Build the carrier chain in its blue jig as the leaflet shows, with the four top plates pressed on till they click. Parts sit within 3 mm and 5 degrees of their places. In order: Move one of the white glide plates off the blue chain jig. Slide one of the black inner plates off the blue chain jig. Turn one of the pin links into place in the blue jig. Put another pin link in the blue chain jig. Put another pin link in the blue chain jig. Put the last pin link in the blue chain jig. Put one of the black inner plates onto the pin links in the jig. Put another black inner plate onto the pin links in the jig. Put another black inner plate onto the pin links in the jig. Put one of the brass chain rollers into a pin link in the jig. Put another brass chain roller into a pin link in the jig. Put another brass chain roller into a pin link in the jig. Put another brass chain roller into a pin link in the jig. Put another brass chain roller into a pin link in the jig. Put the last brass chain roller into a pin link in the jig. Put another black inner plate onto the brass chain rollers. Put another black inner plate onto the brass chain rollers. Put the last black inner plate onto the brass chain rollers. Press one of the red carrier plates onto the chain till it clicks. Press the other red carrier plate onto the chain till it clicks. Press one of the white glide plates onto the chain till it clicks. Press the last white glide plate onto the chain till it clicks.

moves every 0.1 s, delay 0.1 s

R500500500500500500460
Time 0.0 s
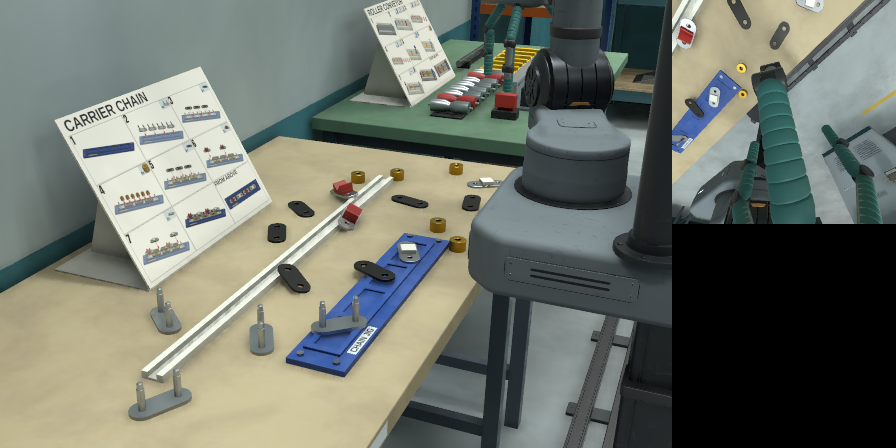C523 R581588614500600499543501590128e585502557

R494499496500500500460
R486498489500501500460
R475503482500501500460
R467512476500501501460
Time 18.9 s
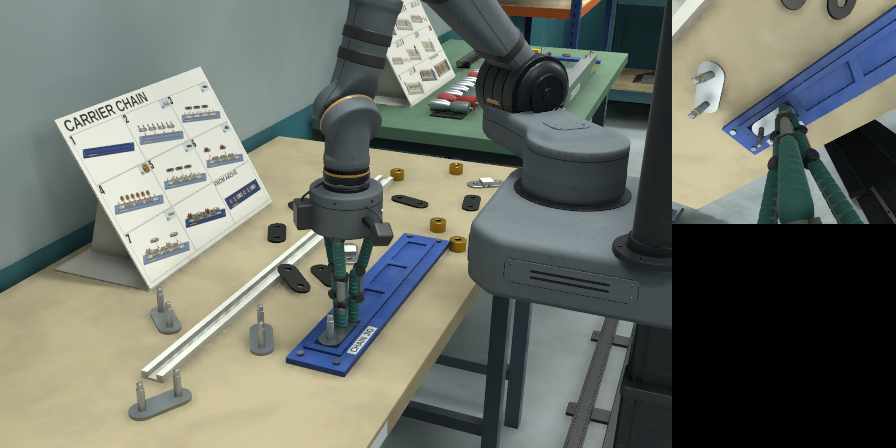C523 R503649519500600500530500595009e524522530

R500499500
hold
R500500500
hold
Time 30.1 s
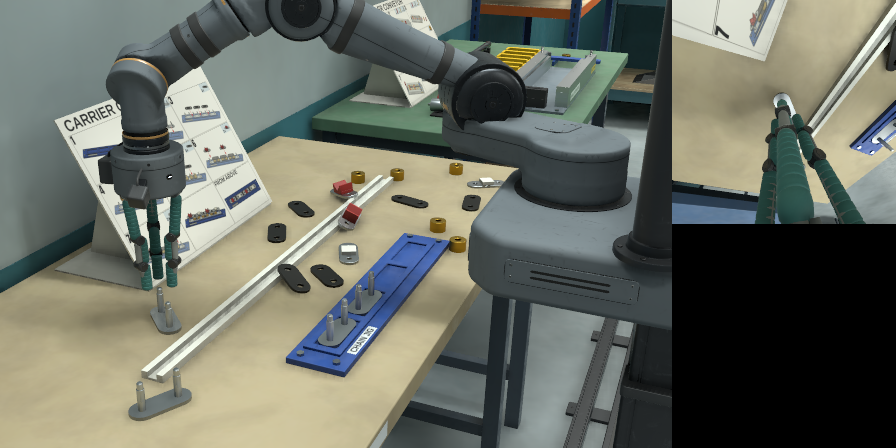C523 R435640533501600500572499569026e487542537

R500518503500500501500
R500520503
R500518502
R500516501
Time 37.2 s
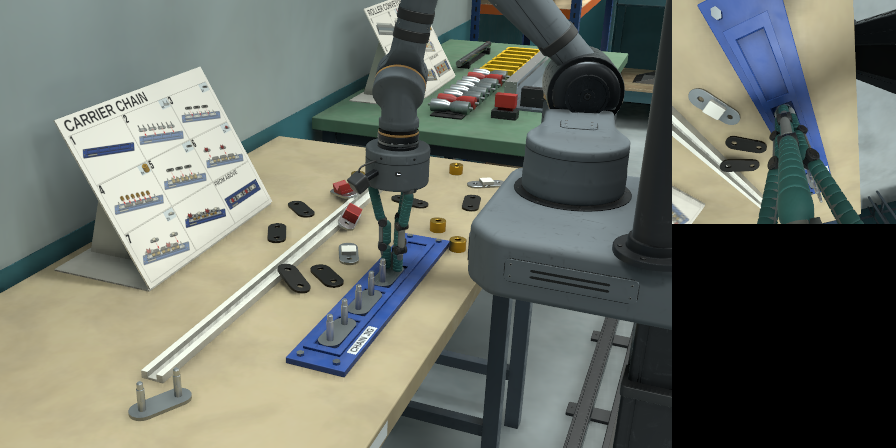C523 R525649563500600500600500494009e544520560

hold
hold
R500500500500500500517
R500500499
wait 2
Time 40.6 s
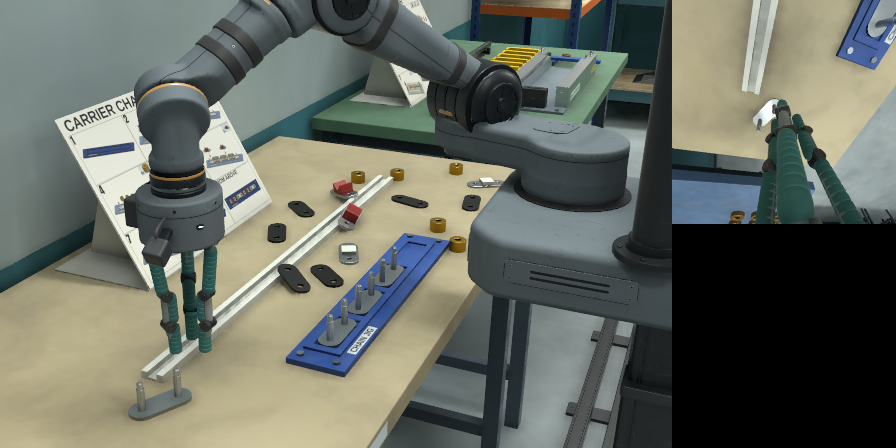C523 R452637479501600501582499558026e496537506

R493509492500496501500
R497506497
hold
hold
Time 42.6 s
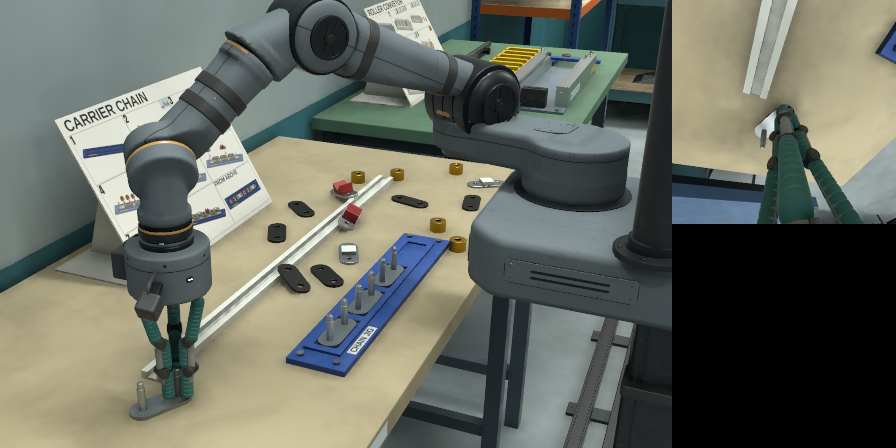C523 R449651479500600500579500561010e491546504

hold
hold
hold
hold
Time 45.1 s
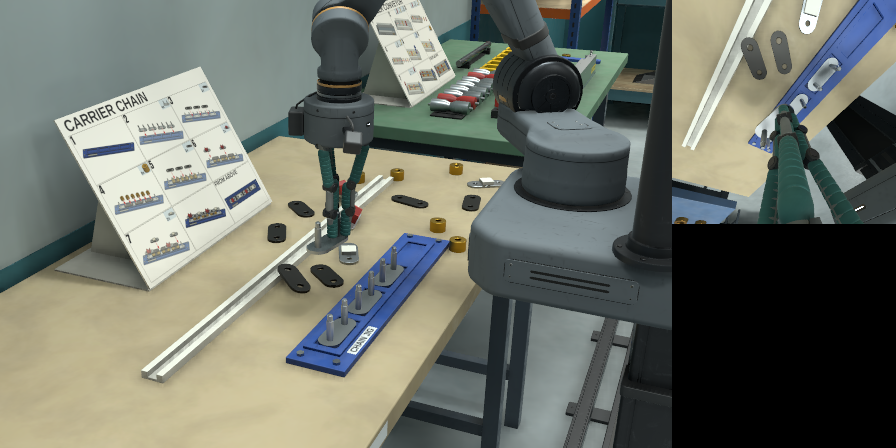C523 R505625548499600500558500582009e545509552

R532504543501496500500
R533505543500496499500
R533507543500495499500
R532511542501495500500
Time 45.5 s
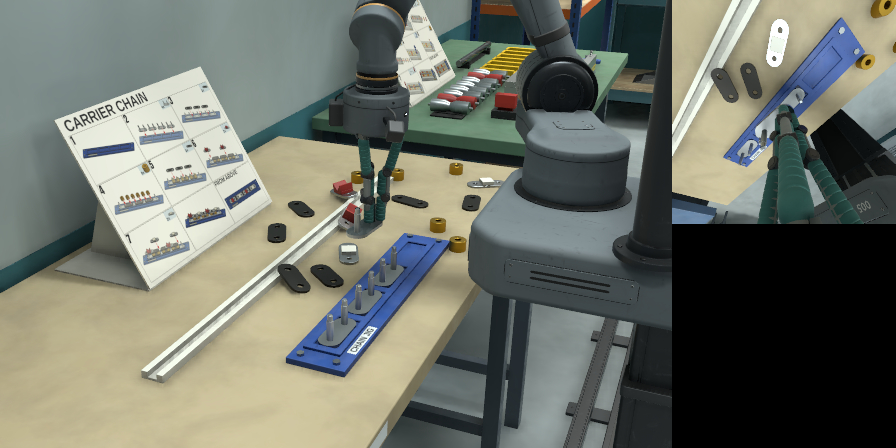C523 R519628566500600499552501585009e555508560

R531515541501495500500
R529519538501496499500e509510520
R526523534501496499500e504513521
R519525524501496500500e496512519
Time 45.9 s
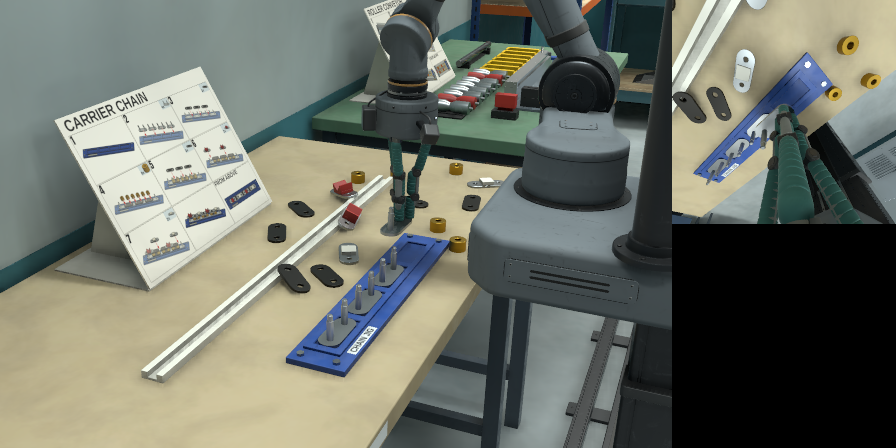C523 R534637583500600499545501589009e559512569

R512525515501496500500
R505520508
R502513503501499500500
R501505500
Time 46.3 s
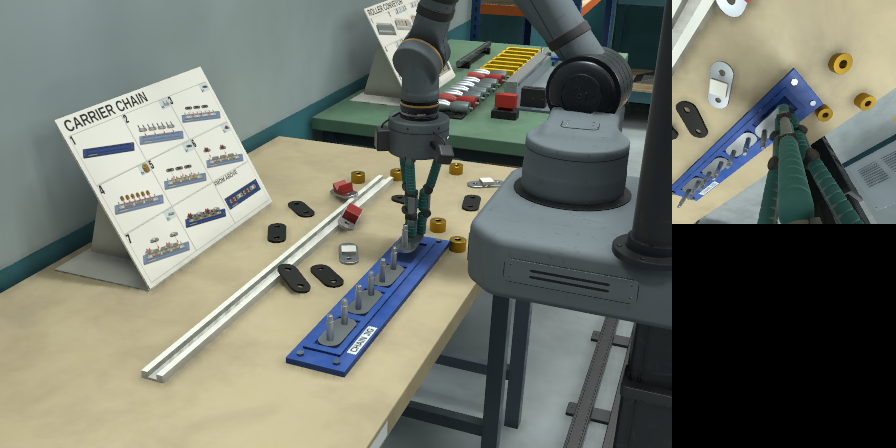C523 R536645586500600500543500590009e555517574

R501501499
hold
hold
R499501500
R499502499499502500500
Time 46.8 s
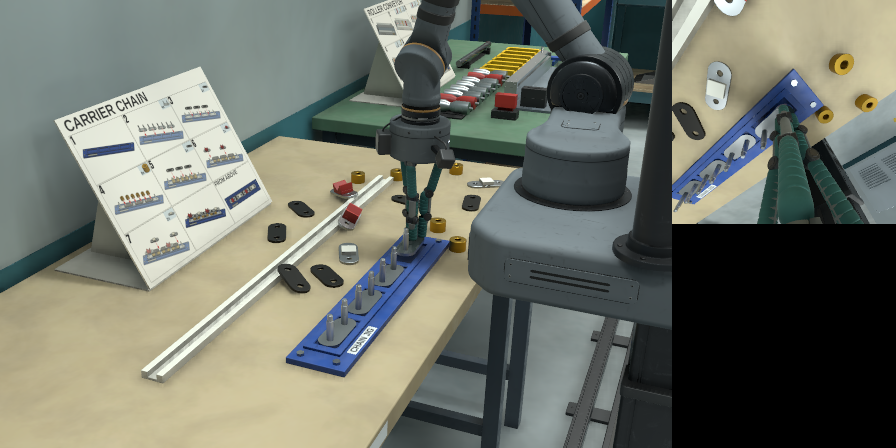C523 R536645586500600501543499590009e554517574

R500504498
R500505499
R501505500
R500504500
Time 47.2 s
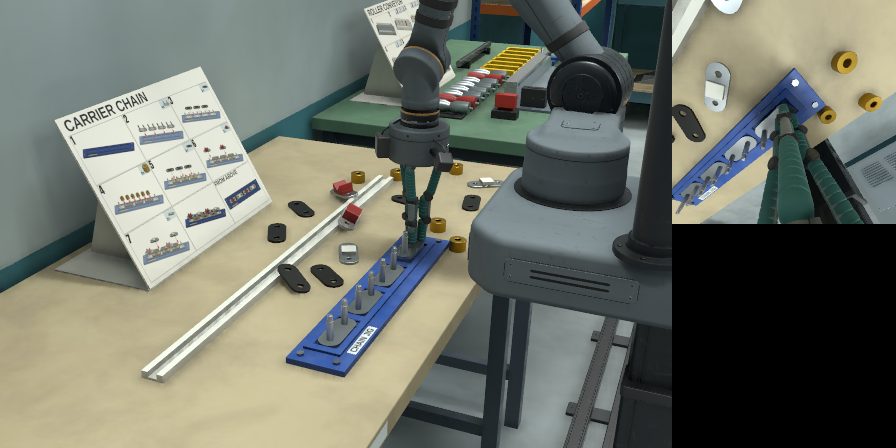C523 R536647586500600500544500590009e553519575

R500504500
R500505500
R500504500
R500500500
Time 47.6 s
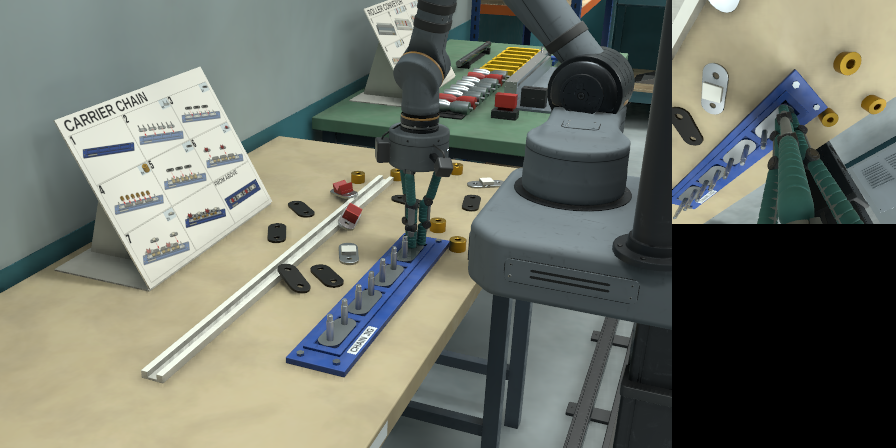C523 R536649586500600500544500590009e552520576

hold
hold
hold
hold
hold
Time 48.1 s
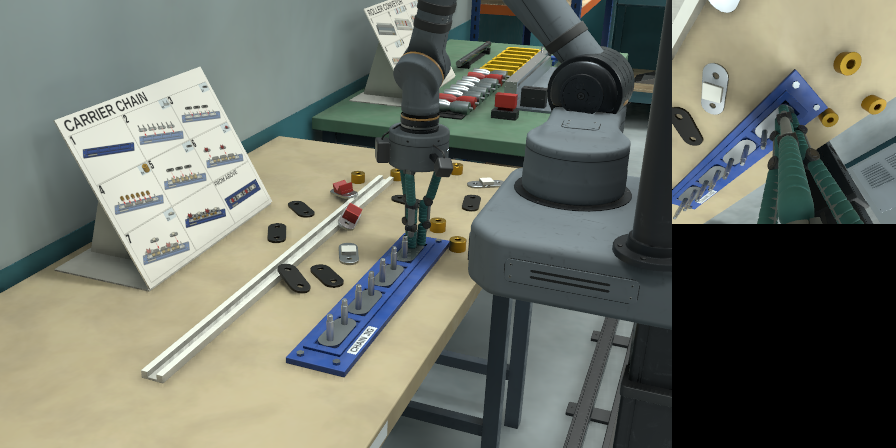C523 R536649586500600500544500590009e552520576

R500500500500500500540
R500500499500500500540
R500500499500500500540
R500500500500500500540
R500500500500500500540
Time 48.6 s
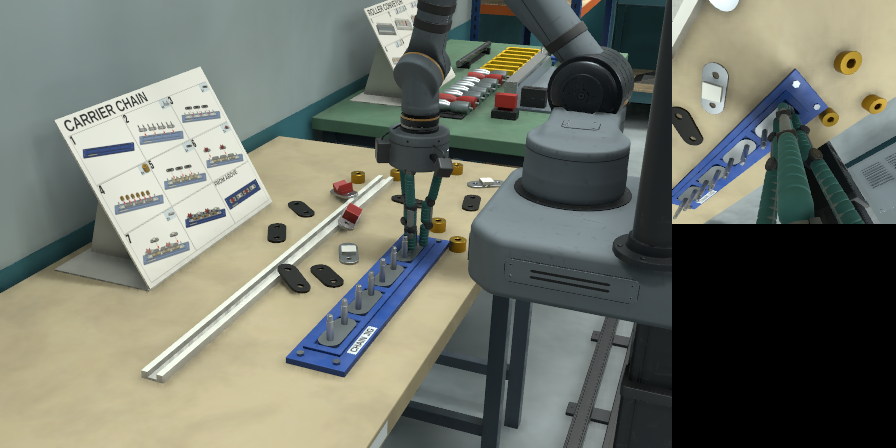C523 R536649586500600500544500590029e552520576

R500500500500500500537
hold
hold
hold
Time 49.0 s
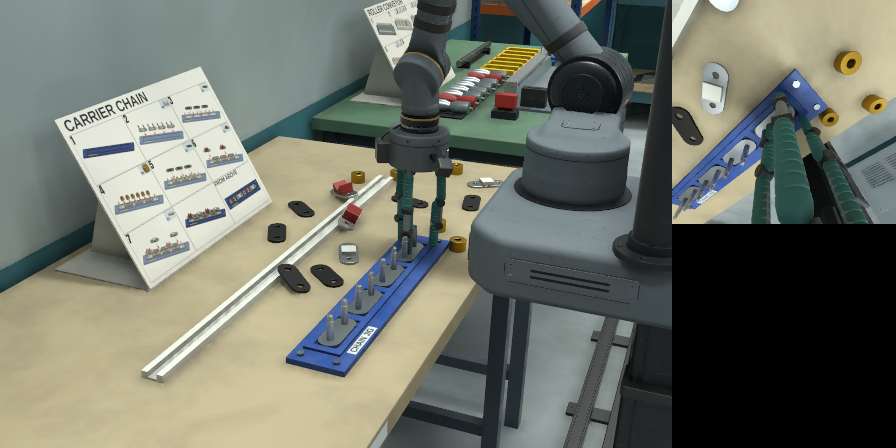C523 R536649586500600500544500590059e552520576

hold
R500499500
R500488500
R498474499
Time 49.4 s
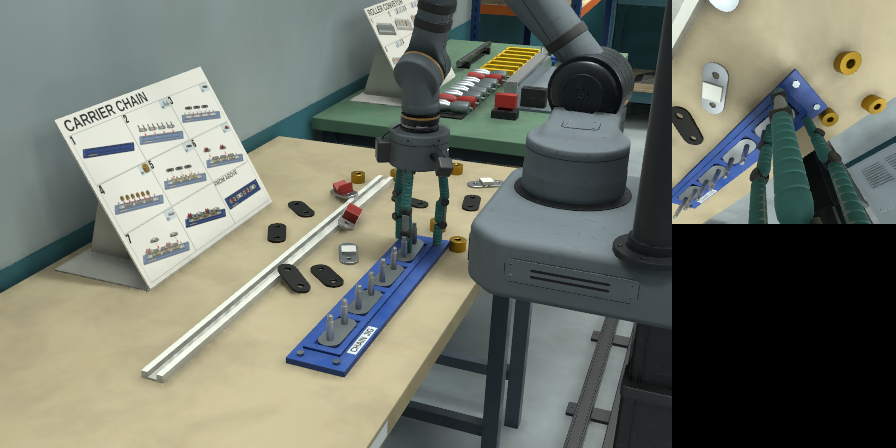C523 R536648586500600500544500590065e554518575

R489468493500497500500
R477469486500493500500
R463479479500490500500
R455491473500490500500
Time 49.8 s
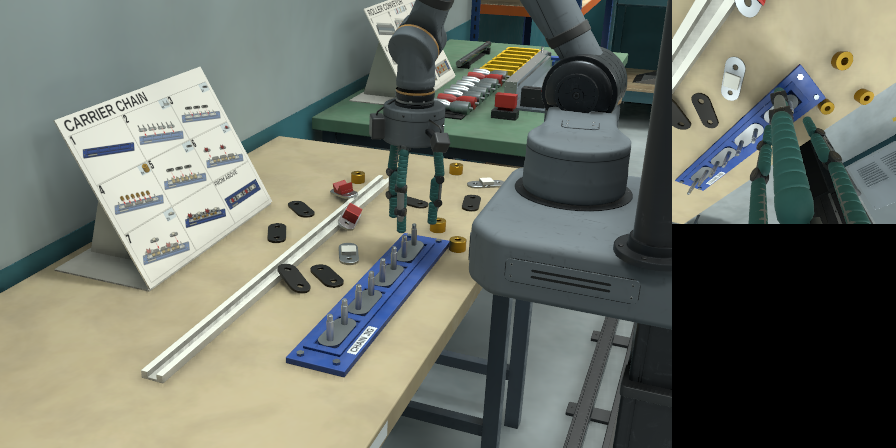C523 R527635581499600500536500593066e556511568

R452501471500490500500
R452506471500489500500
R455511473500489500500
R459516476500490500500
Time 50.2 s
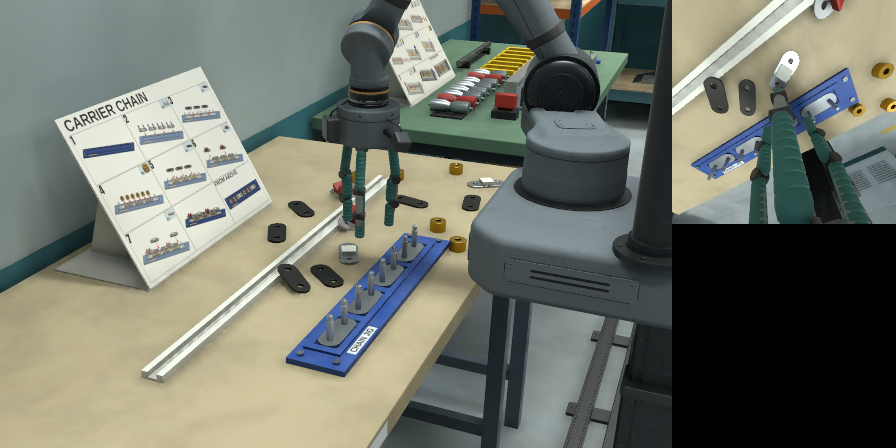C523 R509636570500600500523500597066e539515562

R468520481500492501500
R478522487499493501500
R489519493499495501500
R496514498500497501500
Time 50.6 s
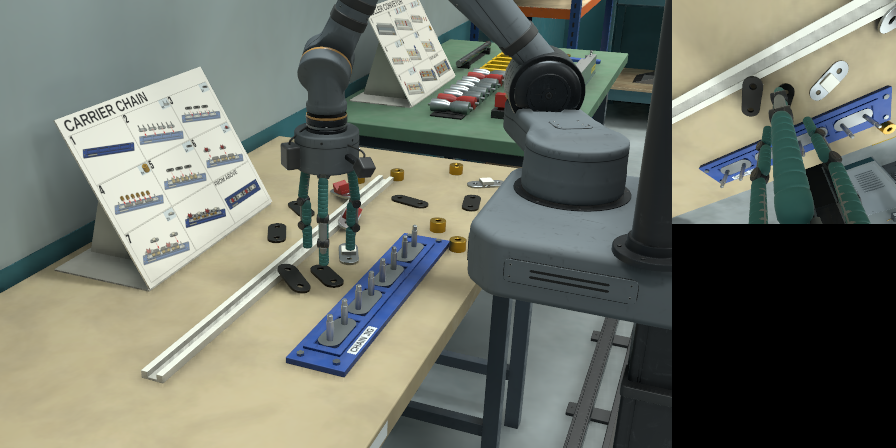C523 R496646563501600500511500599066e526522559

R499507500
R500502500500499501500
hold
hold
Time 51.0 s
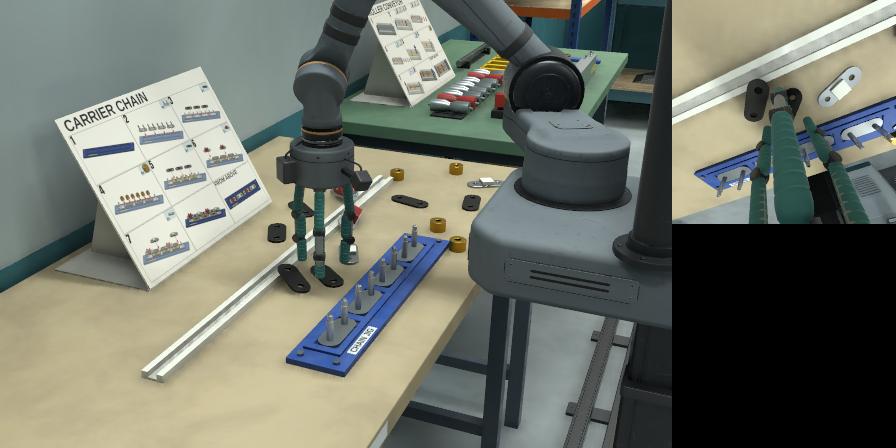C523 R496647563500600500509500600066e525523559

R500506501e501505501
R500512501499500500500
R500512501
R499509501
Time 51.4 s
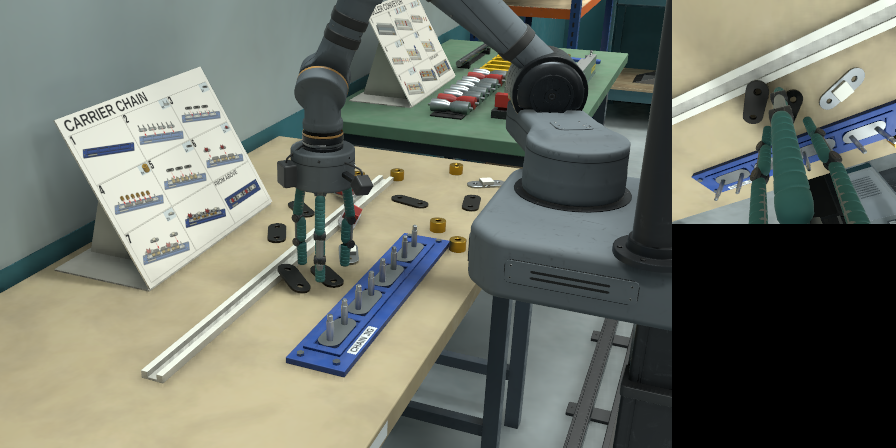C523 R496651563500600499509501600066e524526560

R500505500
hold
hold
R500500500500500500460
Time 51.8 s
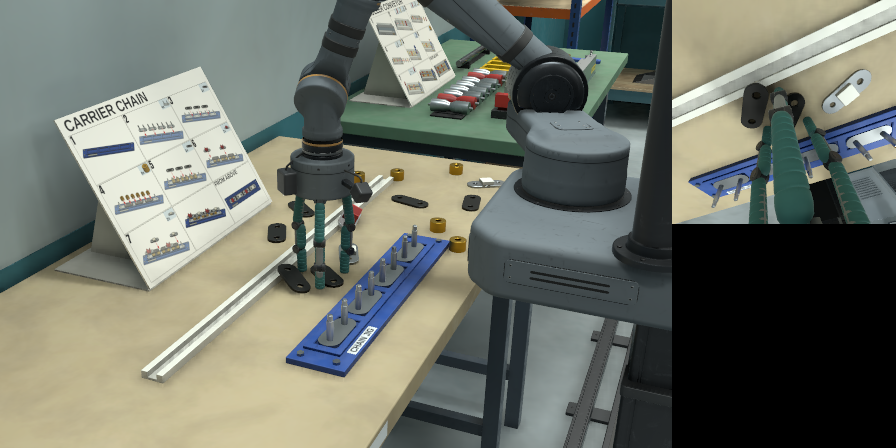C523 R496652563500600499509501600066e523527560

R500500500500500500460
R500500500500500500460
R500500500500500500460
R500500500500500500460
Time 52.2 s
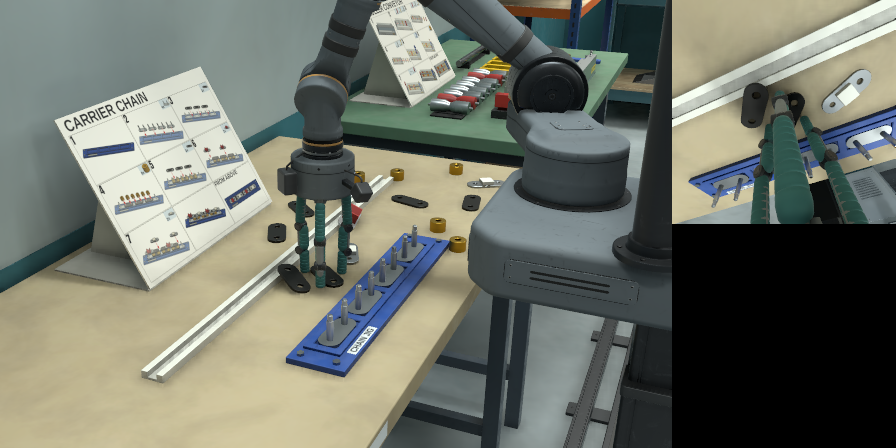C523 R496652563500600499509501600050e523527560

R500500500500500500490
R500500500500500500490
R500500500500500500490
R501496500500502500500
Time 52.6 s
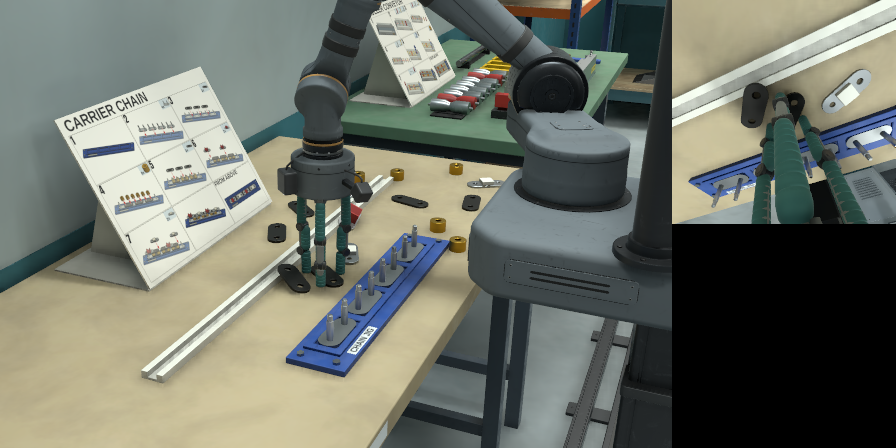C523 R496652563500600499509501600049e523527560

R502487501500505500500
R506479502500509500500
R512477503500515500500
R519478504500518500500
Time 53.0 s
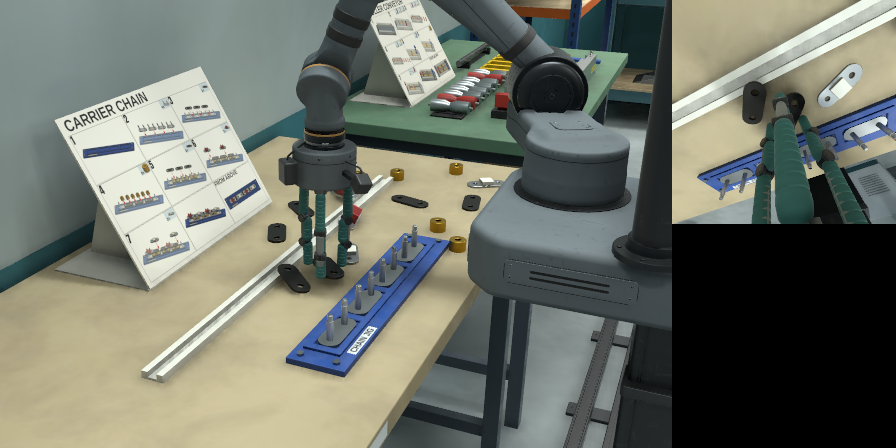C523 R498646564499600499519501598049e530521560

R523480506500519499500
R525483507500519499500
R526485507500518499500
R528487507500518500500
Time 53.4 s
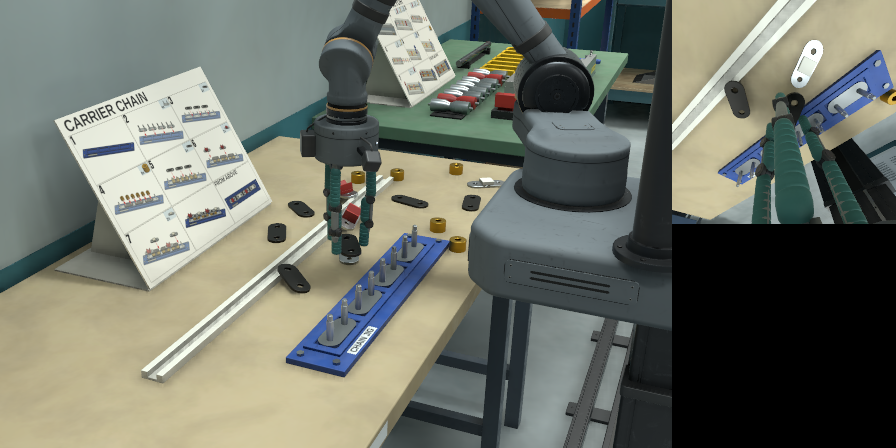C523 R507638566499600500546500589049e542515561

R528489507500519500500
R528493507500519499500
R527497507500518499500
R522502506500516499500
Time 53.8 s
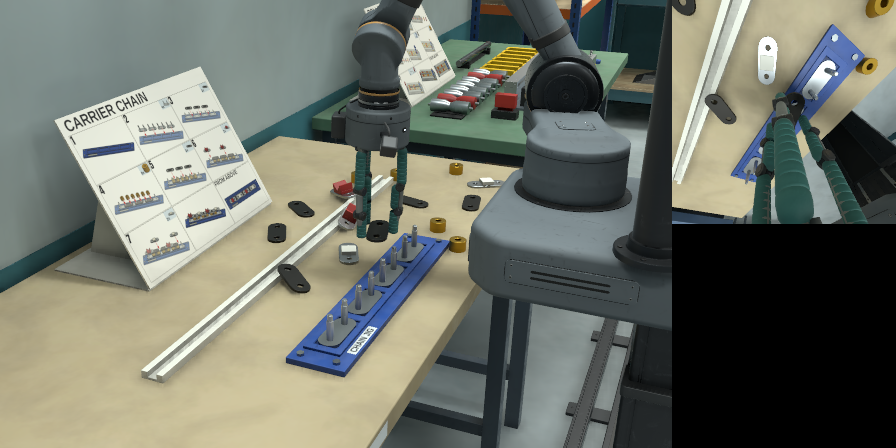C523 R521634569499600500572500570049e552511562

R516506504500513500500
R509508502500509500500
R504507501500506499500e499505502
R501505500500504499500e499504501
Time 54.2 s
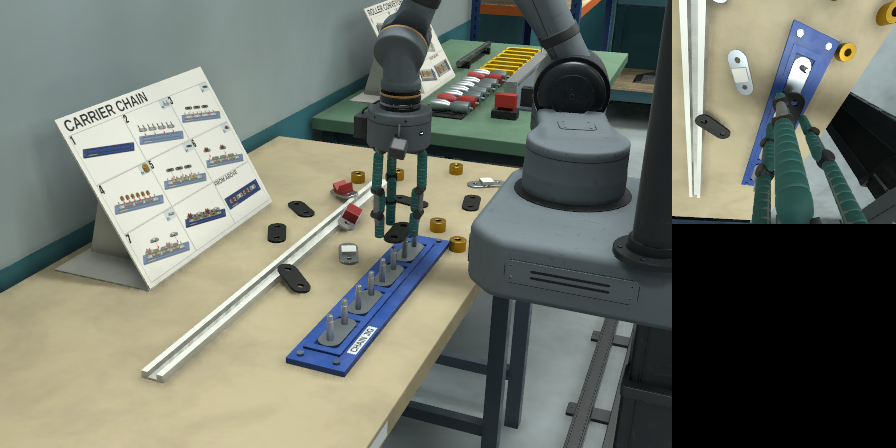C523 R526637570500600501581500558049e553512563

Re500501500
R500500500500500501500
hold
hold
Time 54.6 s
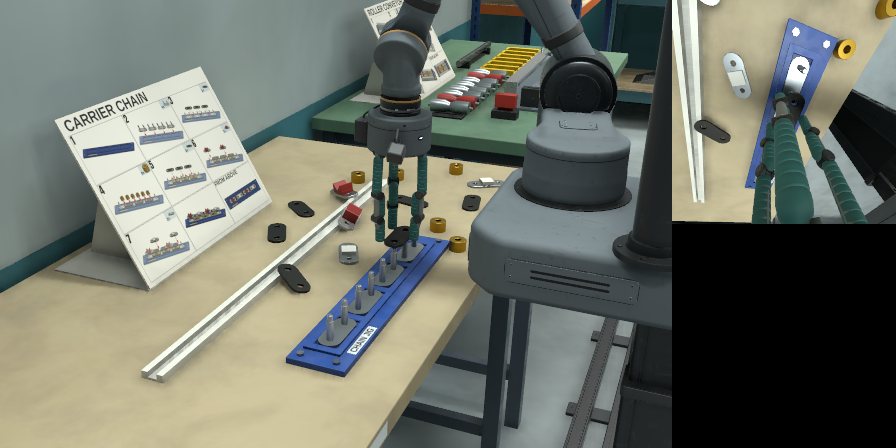C523 R526637570500600501582500557049e553512563

R500503499
R500507499499501500500
R500509499
R500509500
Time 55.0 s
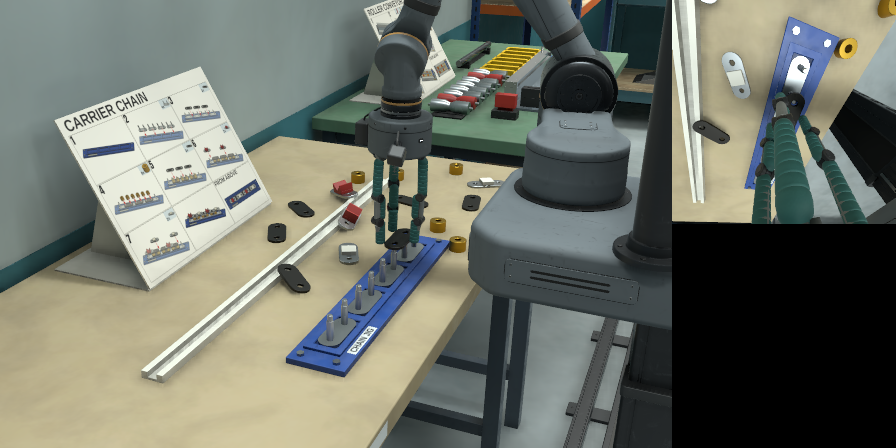C523 R526640570500600500583500556049e551514563

R500508500
R500509499
R500512500
R500514500
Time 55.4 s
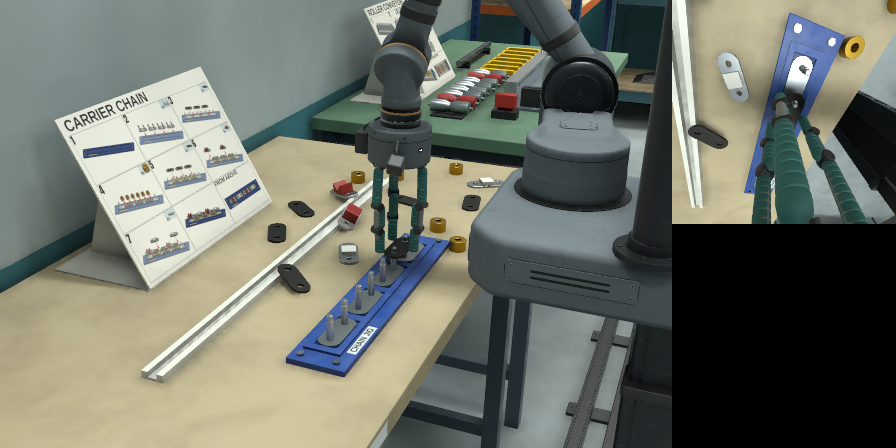C523 R526644570500600500583500556049e548516564

R500513500
R500510500
R500505500
hold
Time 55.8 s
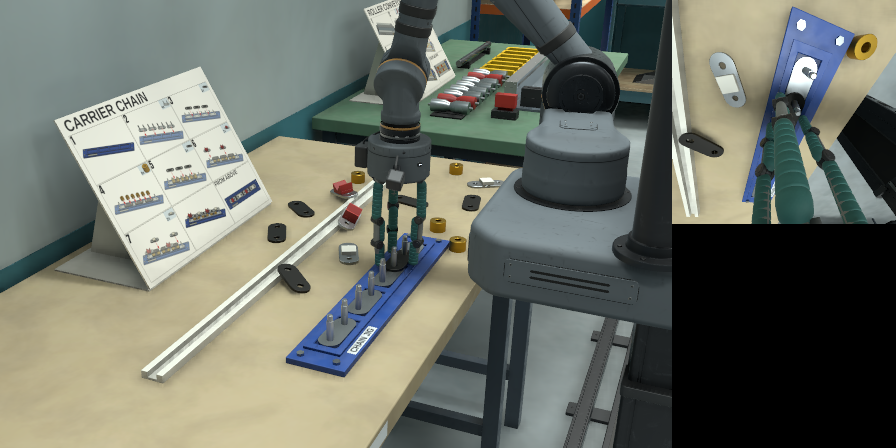C523 R526649570500600500583500556049e544519565

hold
R500502500500500500517
hold
hold
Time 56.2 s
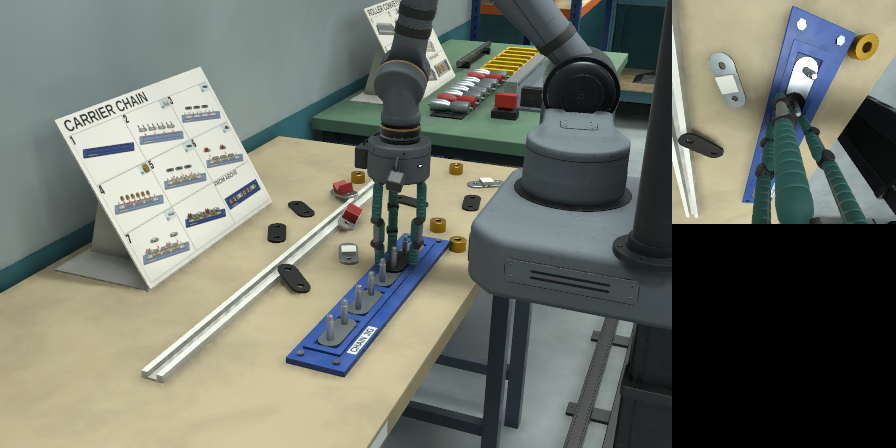C523 R526649570500600500583500556052e544520565

hold
hold
hold
R500494500501498500500
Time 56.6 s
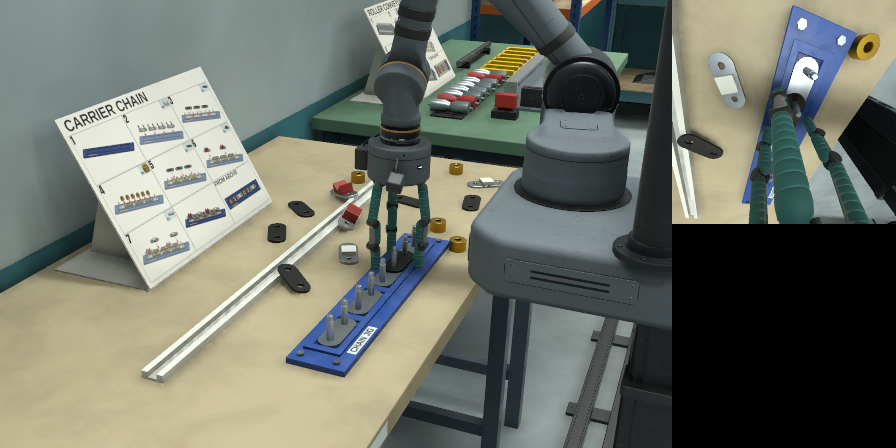C523 R526649570500600500583501556066e544520565

R499485500501495501500
R493477498501491501500
R486473495501487502500
R477474493502484502500
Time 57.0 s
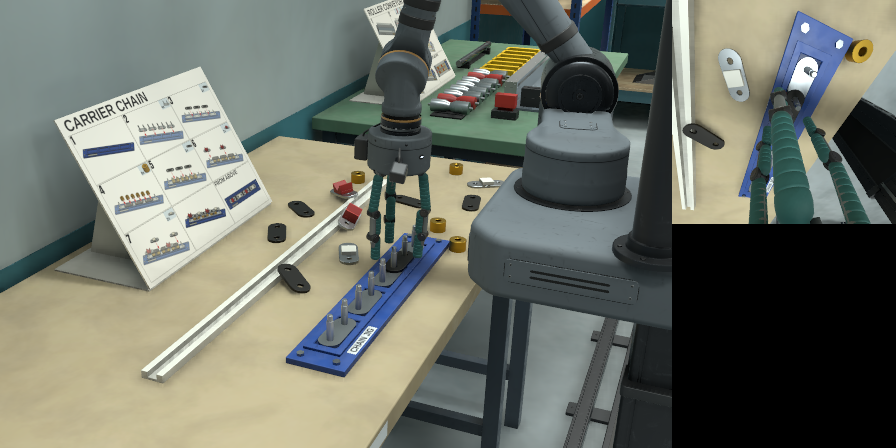C523 R523640569497600501575501566066e550514562

R471479490502483502500
R467485488502482502500
R464490488502482502500
R462495488503483502500
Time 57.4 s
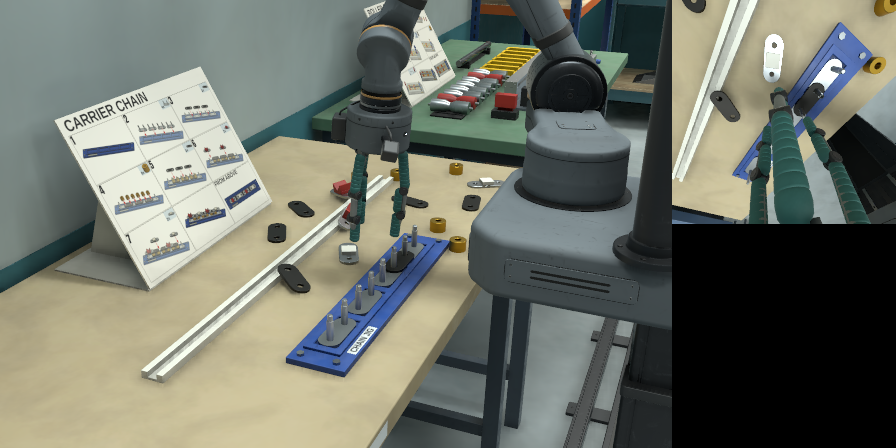C523 R511633565494600503558501582066e547511558

R462500488503483502500
R464504487503483503500
R465508488503483503500
R468513489503484503500e476514493
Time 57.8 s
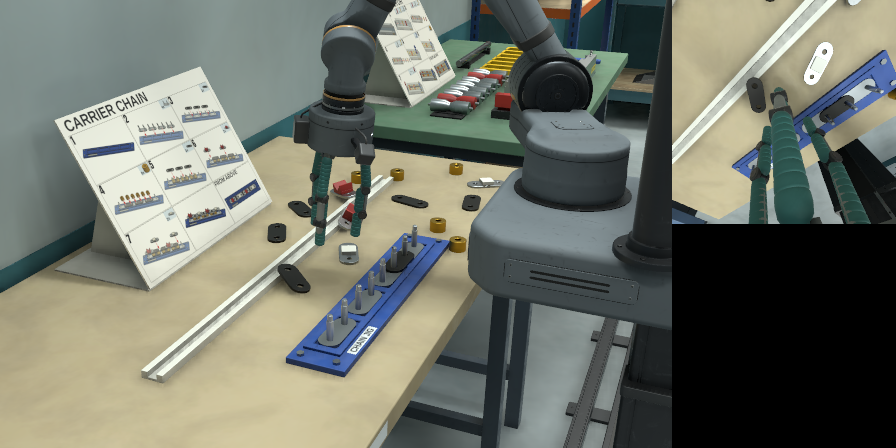C523 R495634560490599505535499594066e537515555

R472518491503485502500e478517494
R480520493503486502500
R488519496502489502500
R494515498502492502500
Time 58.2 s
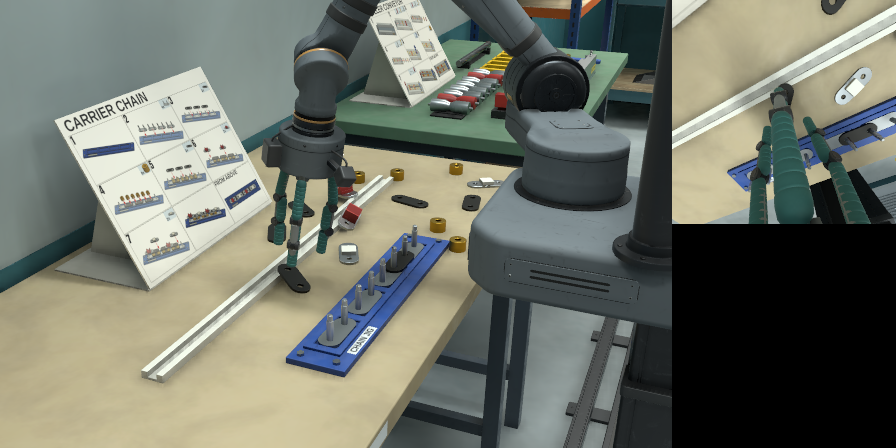C523 R484643557487599507512495599066e527522553

R498511499501494502500
R500507499
R500503500500499500500
hold
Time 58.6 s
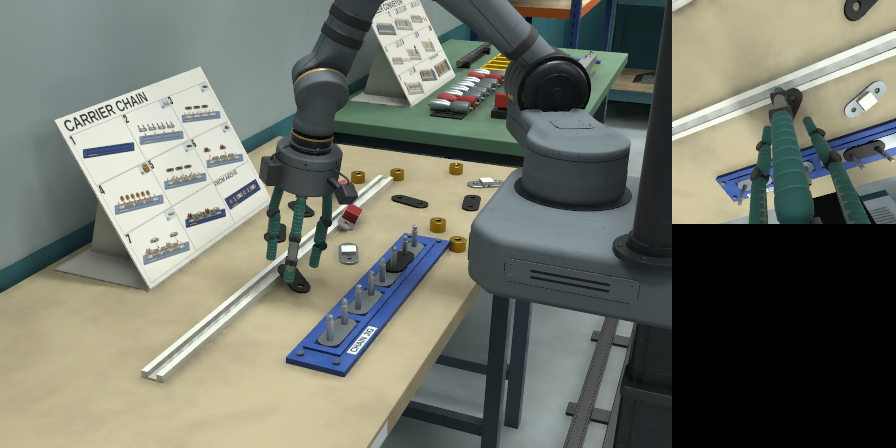C523 R483646557485599507506494600066e526524552

hold
hold
R500505502501501502500
R499510502
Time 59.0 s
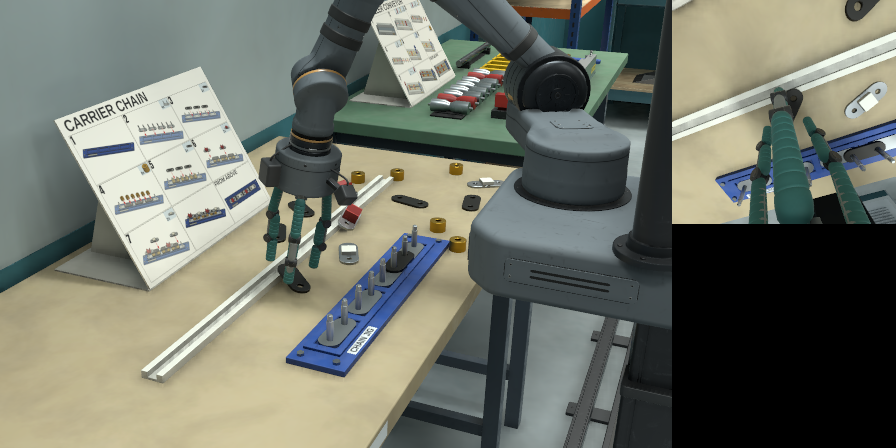C523 R483646557485599507507493600066e526524552

R499511501
R498509501500500501500
hold
hold
